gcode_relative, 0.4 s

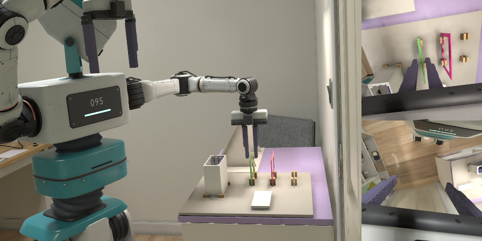R 300 -55 1348, 0 0 -100, 0 100 0, 128. L 336 553 956, 0 0 -100, 92 39 0, 21. Base. Camera 1144 -856 1396, -62 77 -18, 79 61 -9

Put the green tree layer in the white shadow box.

T2 G91 G1 X-0.2 Y-0.1 Z0.4 A0.0 B0.0 C0.0 S0.0
